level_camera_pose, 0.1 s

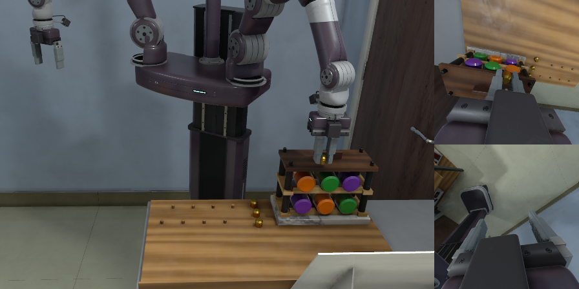R -585 435 1493, 0 100 0, -89 0 46, 94. L 297 515 984, 0 100 0, -100 0 -7, 21. Base. Camera 752, 2 44 90, 100 -4 0
R354609623500600500411500546094 L574629496500600500400500493021 B500500500

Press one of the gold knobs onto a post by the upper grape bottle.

L587627500501600500400501493000
